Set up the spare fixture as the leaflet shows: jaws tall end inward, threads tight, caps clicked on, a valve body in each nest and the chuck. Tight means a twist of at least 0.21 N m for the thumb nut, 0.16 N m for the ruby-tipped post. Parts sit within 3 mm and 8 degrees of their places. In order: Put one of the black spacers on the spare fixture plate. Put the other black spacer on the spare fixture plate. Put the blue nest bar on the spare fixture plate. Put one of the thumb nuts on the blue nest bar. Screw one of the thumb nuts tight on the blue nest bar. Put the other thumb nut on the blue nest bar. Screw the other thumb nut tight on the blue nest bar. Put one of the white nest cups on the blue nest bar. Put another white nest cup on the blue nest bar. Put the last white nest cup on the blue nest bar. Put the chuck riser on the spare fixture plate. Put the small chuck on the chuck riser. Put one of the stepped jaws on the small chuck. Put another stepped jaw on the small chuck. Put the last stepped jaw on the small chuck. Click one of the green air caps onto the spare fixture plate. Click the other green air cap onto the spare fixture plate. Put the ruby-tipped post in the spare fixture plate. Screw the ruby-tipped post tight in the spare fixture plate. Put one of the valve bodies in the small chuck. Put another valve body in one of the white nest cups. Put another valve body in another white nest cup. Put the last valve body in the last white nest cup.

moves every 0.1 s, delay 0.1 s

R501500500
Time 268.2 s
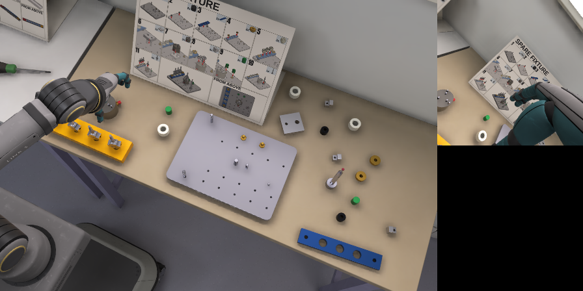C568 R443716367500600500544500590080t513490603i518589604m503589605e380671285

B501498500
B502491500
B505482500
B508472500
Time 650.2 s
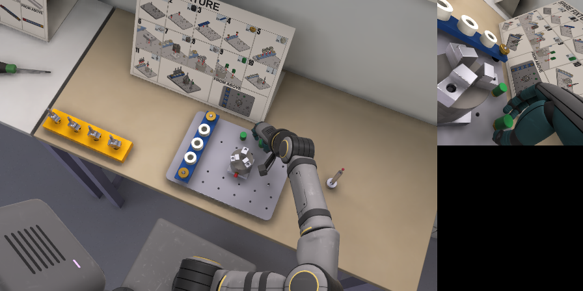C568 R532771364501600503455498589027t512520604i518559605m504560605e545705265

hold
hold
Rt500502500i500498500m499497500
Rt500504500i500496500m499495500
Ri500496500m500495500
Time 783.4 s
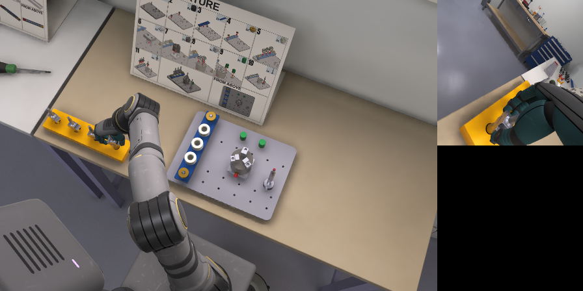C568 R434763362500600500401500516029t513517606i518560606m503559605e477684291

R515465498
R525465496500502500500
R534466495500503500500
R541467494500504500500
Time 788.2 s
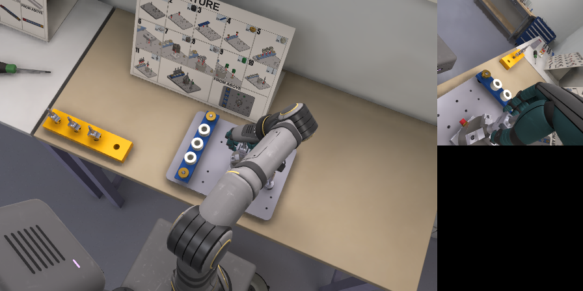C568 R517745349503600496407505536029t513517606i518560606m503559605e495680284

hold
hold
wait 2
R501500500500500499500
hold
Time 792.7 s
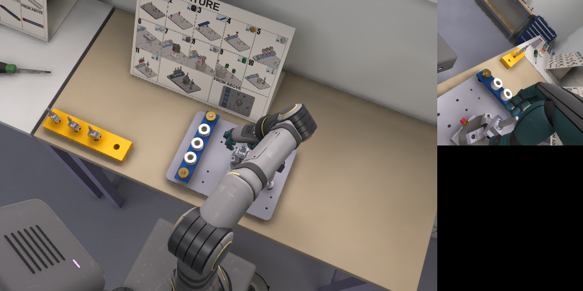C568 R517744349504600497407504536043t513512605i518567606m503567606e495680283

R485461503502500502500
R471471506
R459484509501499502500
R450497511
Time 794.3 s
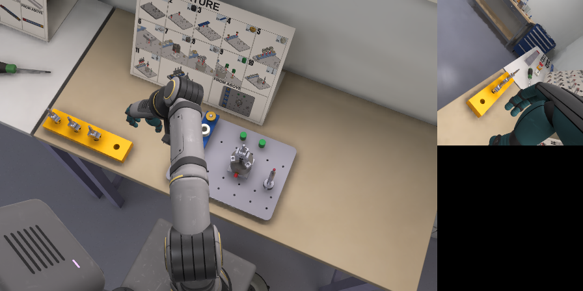C568 R457737361501600499406501533042t513512605i518567606m503567606e492679278

R445507511
R445507511501499501500e473506517
R445507511
R445509511501499501500
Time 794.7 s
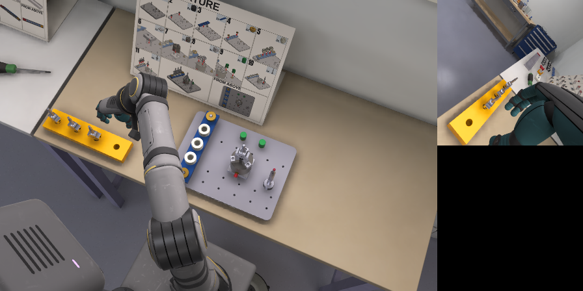C568 R439740365501600499405501532042t513512605i518567606m503567606e485680284

R447512511
R457522509
R468532506
R483538503
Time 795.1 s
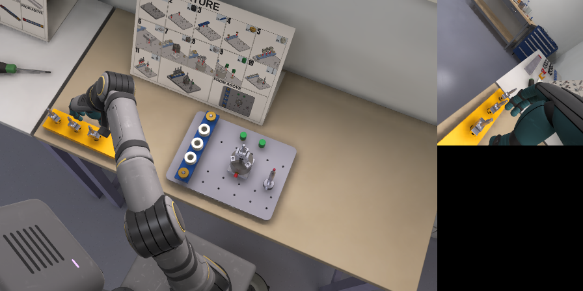C568 R423745368500600500405500531042t513512605i518567606m503567606e476684290

R493538501
R499534500500499500500
R501530499
R501523499
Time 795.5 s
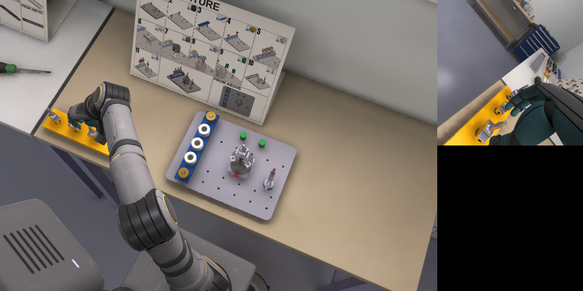C568 R419758369500600500405500530042t513512605i518567606m503567606e471687294

R501517499
hold
R501505500
hold
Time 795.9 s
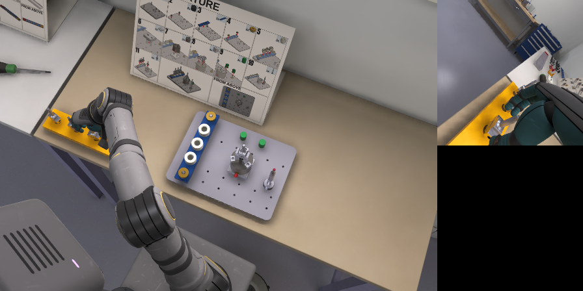C568 R419762368500600500405500530042t513512605i518567606m503567606e471687295

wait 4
R502499500
hold
hold
R501503500
R501507500501501501500
R501510500
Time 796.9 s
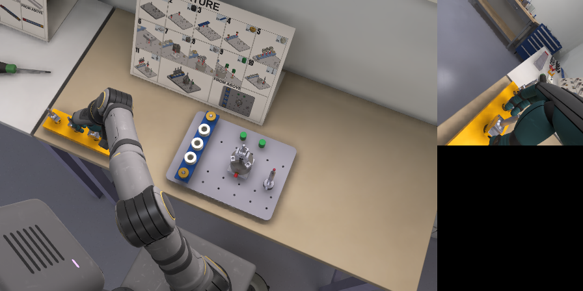C568 R419763368500600500405500530042t513512605i518567606m503567606e471687295

R501511500
R501510500500501500500
R501509500
R501507500
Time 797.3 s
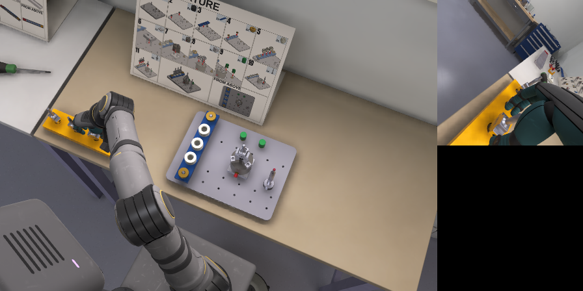C568 R419766369500600501405499531042t513512605i518567606m503567606e470688296

R501505500
hold
hold
hold
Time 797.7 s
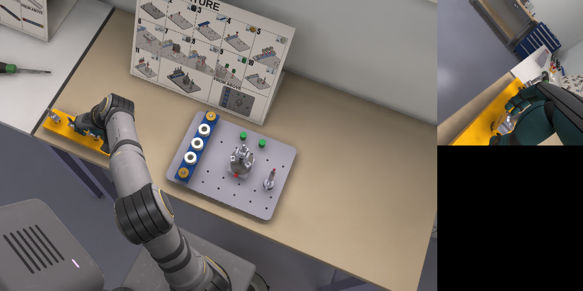C568 R419768369500600500405500532042t513512605i518567606m503567606e470688296

Rt501508500i500494500m500494500
Rt501511500
hold
Rt501506500
Rt501509499i500497499m501497499
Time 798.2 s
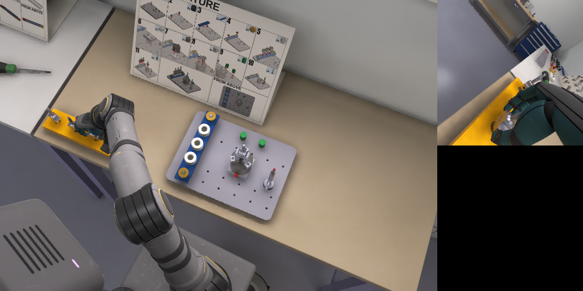C568 R419768369500600500405500532031t513519605i518563606m503562606e470688296

Rt501510499m501496499
Rm501495498
Rt500509498i500495498m501494497
Rt499508498i499494498m501493497
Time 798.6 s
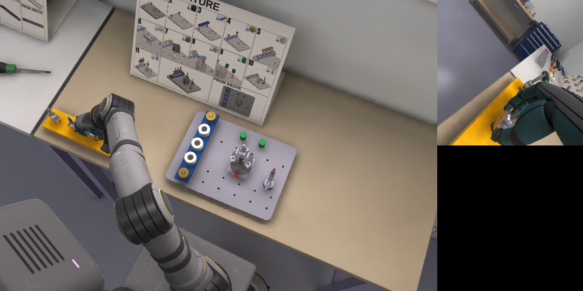C568 R419768369500600500405500532030t514520606i518563605m504562605e470688296

Ri499493499m500493498
hold
hold
R502496500
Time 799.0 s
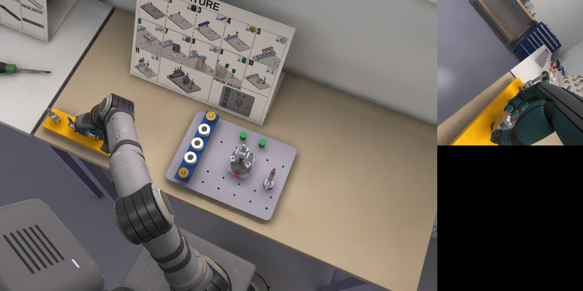C568 R419768369500600500405500532029t513518606i517560605m504560604e470688296

R502493500
R502487500
R501483500
R502478499
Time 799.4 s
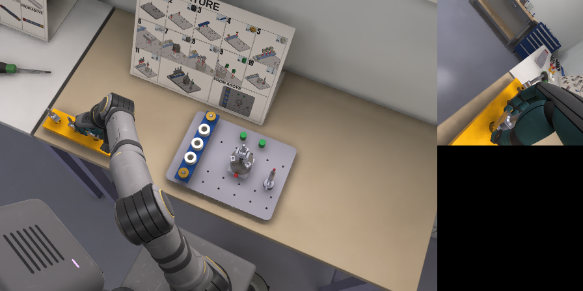C568 R419767369500600500405500532029t513518606i517560605m504560604e470688296

R504474498
R511472497
R519472495
R530475493499501500500
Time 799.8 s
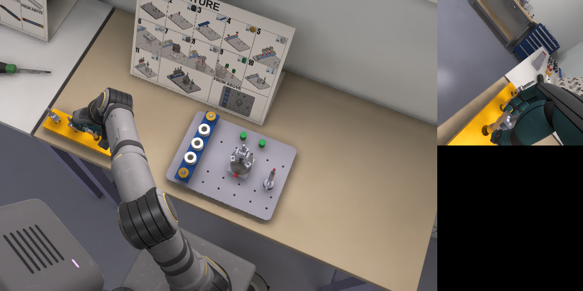C568 R420759368500600501405500532029t513518606i517560605m504560604e473686293

R539480491
R547484490
R551486489500501500500
R554488489500502500500
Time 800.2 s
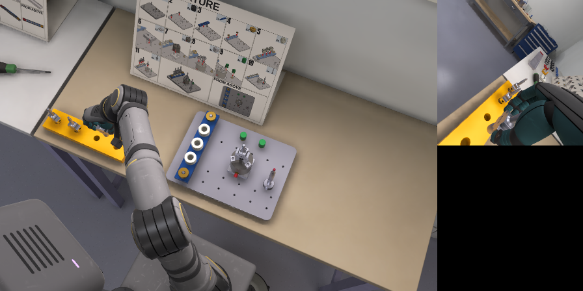C568 R433752365500600500405500532029t513518605i517560605m504560604e482682287

R555490490
R556492491500502499500
R556494492500502499500
R556495491
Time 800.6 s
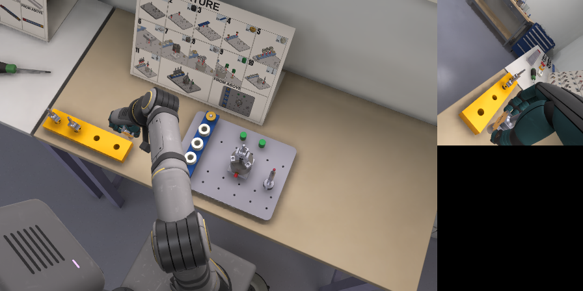C568 R450749362500600501406499535029t513518605i517560605m504560604e490679281

R556496490499502500500
R553497488
R549497486
R544498484e517499484
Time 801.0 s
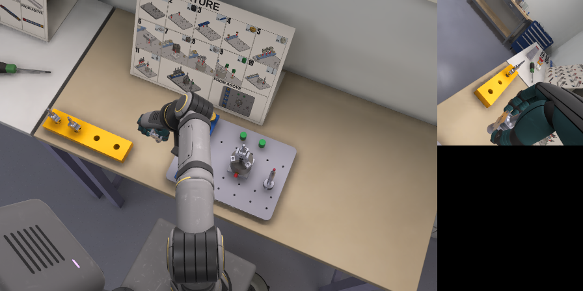C568 R466748359500600501407500536029t513518605i517560605m504560604e494679277

R539499483
R533501484
R528504487
R520509491
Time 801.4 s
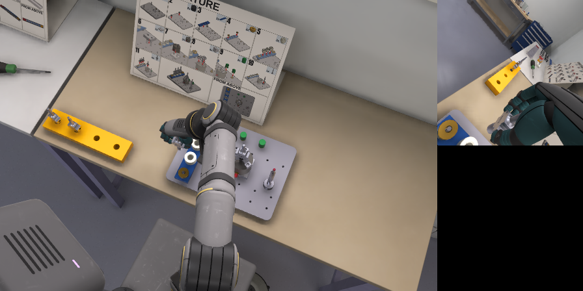C568 R480747353500600500407499536029t513518605i517560605m504560604e500679271

R513513495
R506514498
R503512500
R501507500
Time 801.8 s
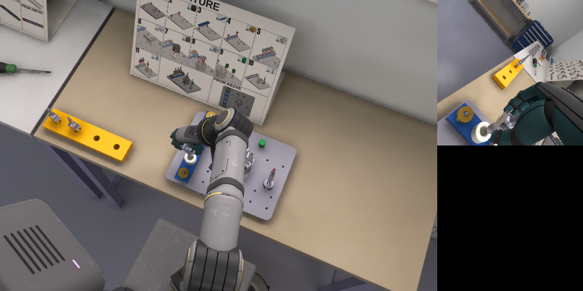C568 R484751351500600500407500536029t513518605i517560605m504560604e500679271

hold
hold
hold
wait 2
R500501500499501499500
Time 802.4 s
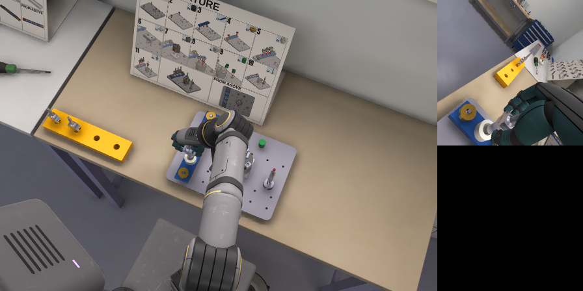C568 R484753351500600500407500536029t513518605i517560605m504560604e499679272

R499502500
R499503500498500499500
R499503500498500499500
R500503500
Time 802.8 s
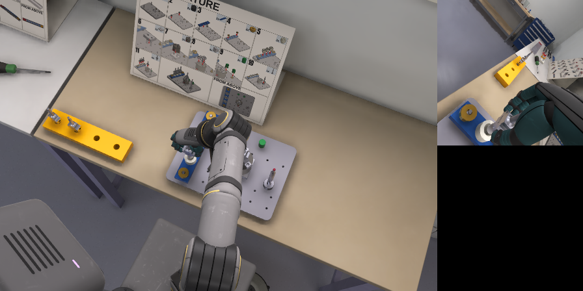C568 R484754351501600499407501537029t513518605i517560605m504560604e499679272

R500503500
R501504500
R501505501
R501506500
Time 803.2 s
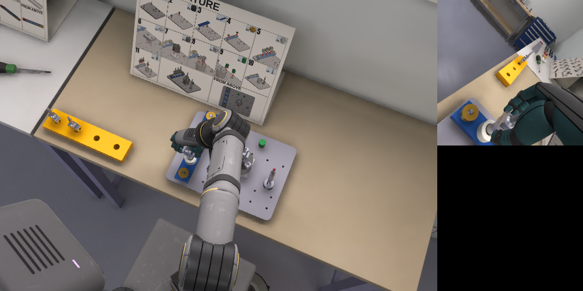C568 R484755351502600498407502537029t513518605i517560605m504560604e498679273

R501506500
R500506500
R500506500
R500506500
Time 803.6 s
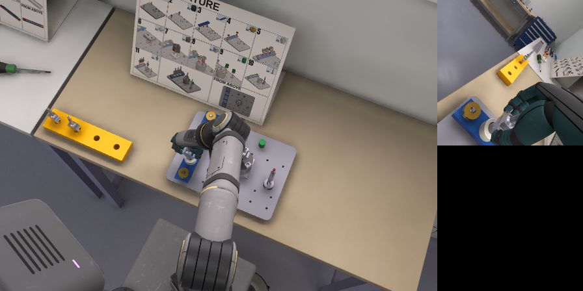C568 R484757351502600498407502537029t513518605i517560605m504560604e498679274

R501505500
hold
hold
hold
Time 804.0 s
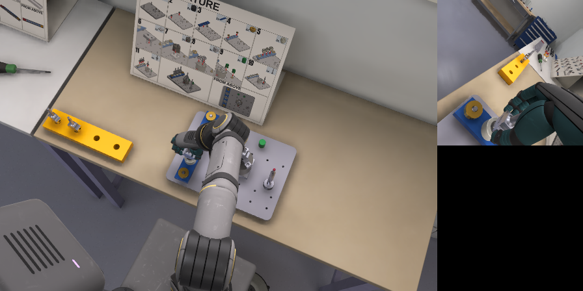C568 R484758351502600498407502537029t513518605i517560605m504560604e497679275

Rt499504499i501501500m500501500
Rt500501500i500501500
Rt500499500
Ri499500500
Rt500498500i500501500m500501500
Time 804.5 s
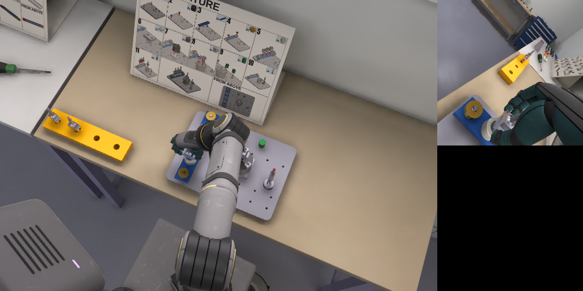C568 R484758351502600498407502537032t513517606i517562605m504561605e497679275

Rt500498500i500502500m500502500
Rt500493499i500506500m500506500
Rt500495499i500505500
Rt500497499i500502500m500502500
Ri501500500
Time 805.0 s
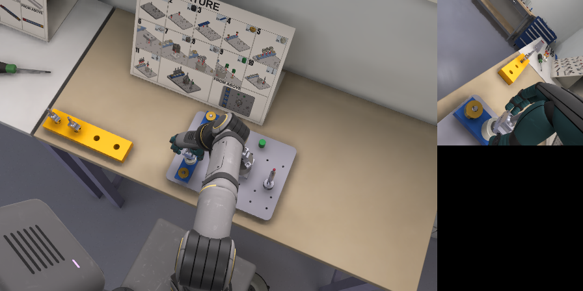C568 R484758351502600498407502537043t513511605i517567605m504567605e497679275

Rt500501500m500500501
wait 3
R501496500
R501491500
R501484500
R502479500501500500500
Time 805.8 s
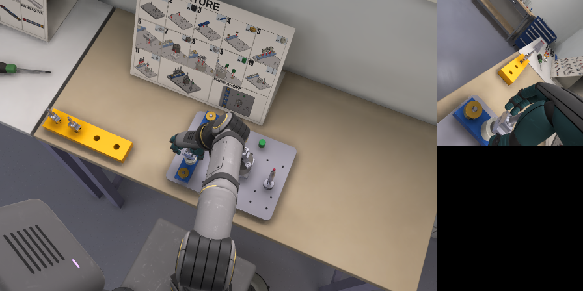C568 R484758351502600498407502537042t513512605i518567605m504567606e497679275

R502472500
R501466500501500501500
R496461501
R489459503
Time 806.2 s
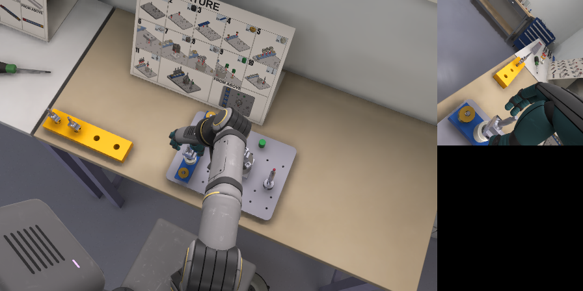C568 R484750351502600499407502537042t513512605i518567605m504567606e500679271

R475468507501501501500
R461481512
R451493516
R446501517500501500500
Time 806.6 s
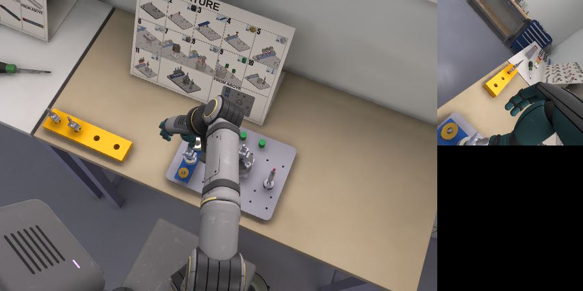C568 R478739353501600500407501538042t513512605i518567605m504567606e501679269

R445503517500502500500
R445505516
R446505517501502501500
R447505517501502501500
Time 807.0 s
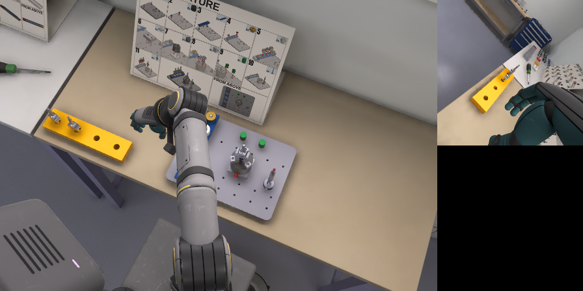C568 R460739358501600499408501539042t513512605i518567605m504567606e495679275

R447505517
R447505516500502501500
R447506516500502501500
R447506516
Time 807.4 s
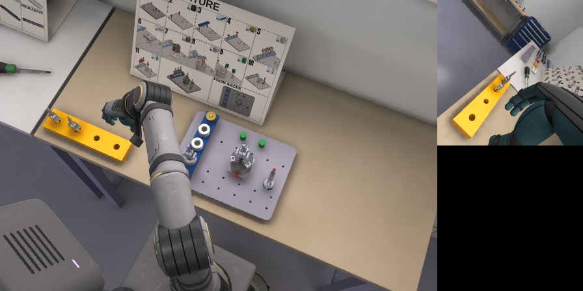C568 R440741364501600499409501541042t513512605i518567605m504567606e485680284

R447506516501502501500
R447506517e467513520
R447506517501502501500
R447508516
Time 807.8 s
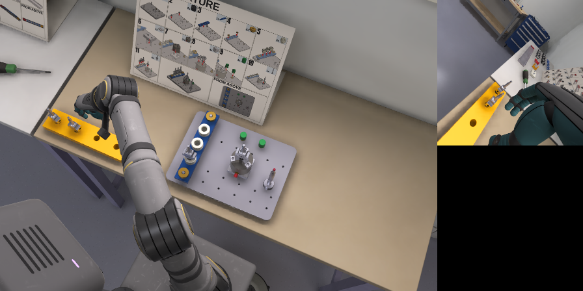C568 R423743370500600499410501543042t513512605i518567605m504567606e475684291

R453515514501502500500
R463524512
R476531508
R488534504
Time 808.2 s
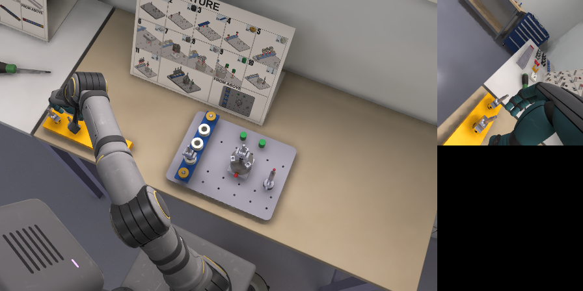C568 R409747374501600500410501544042t513512605i518567605m504567606e467689296

R496532502
R500529500
R501523500
R501517499
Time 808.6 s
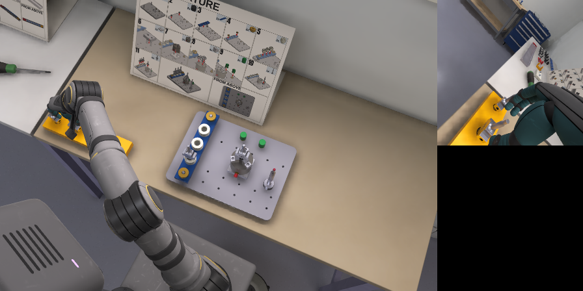C568 R405758375501600500411500545042t513512605i518567605m504567606e465692298

hold
R502504500
hold
hold
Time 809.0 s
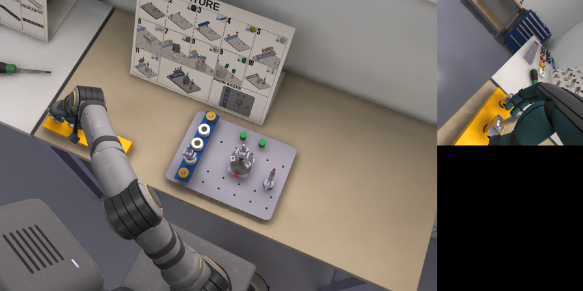C568 R405762375501600500411500545042t513512605i518567605m504567606e464692299

hold
R500503500500501501500
R500506500
R500510500
R500511500500501501500
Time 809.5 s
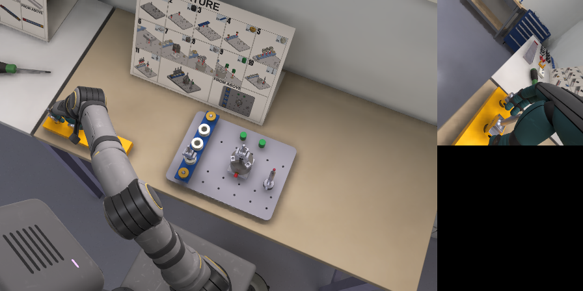C568 R405763375500600500411500545042t513512605i518567605m504567606e464692299

R500510500
R500509499
R501507500
R501505500
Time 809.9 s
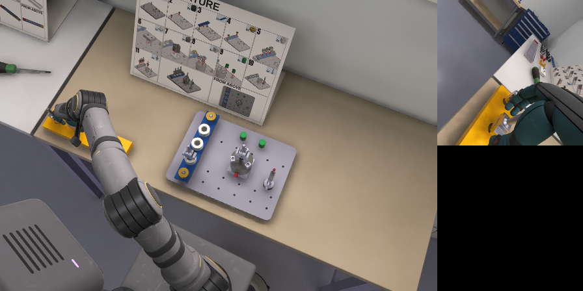C568 R405767375499600500411499546042t513512605i518567605m504567606e464693300

R501503500
hold
hold
hold
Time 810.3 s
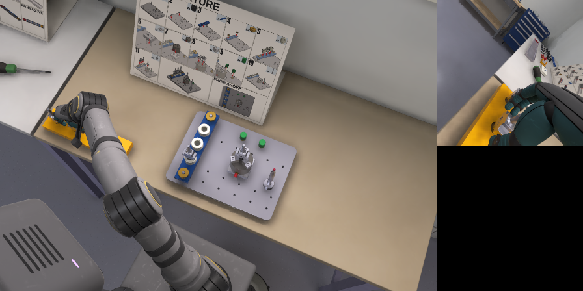C568 R405769375499600500411499546042t513512605i518567605m504567606e464693301

Rt500507500i500494500m500494500
Rt501511500
hold
Rt501507500
Rt501509499i500498500m499498499
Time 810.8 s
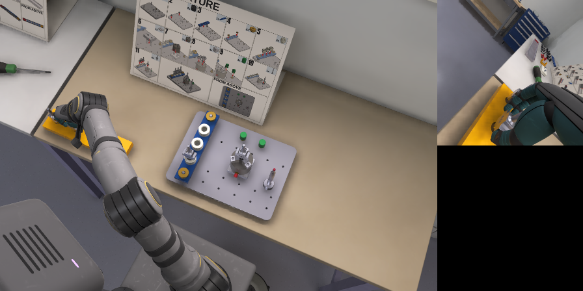C568 R405769375499600500411499546031t514518605i518562605m504562606e464693301

Rt501513498i499496500m499497498
Rt501514498i499495500m499495498
Rt500514498i499493500m500494498
Rt499513498i500491499m501493498
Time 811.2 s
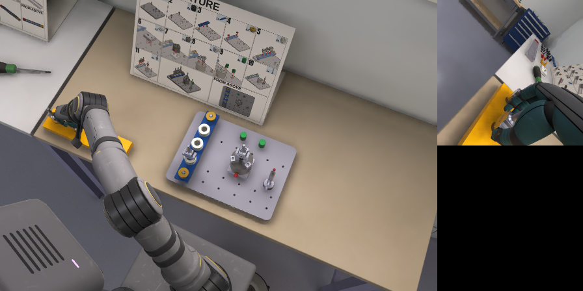C568 R405768375499600500411499546029t514520605i517563606m503562605e464693301

Rt499511498m502492498
hold
hold
R501496500
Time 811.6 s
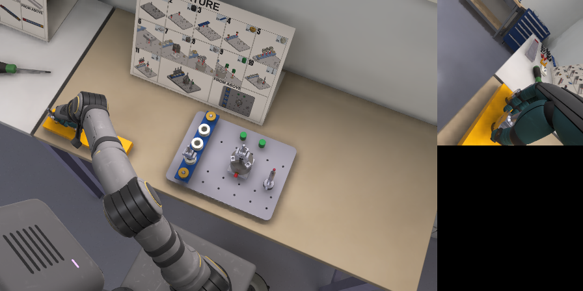C568 R405768375499600500411499546029t514519606i518561606m504561605e464693301

R501492500
R501486500
R501481500
R503476500500500499500e500497493
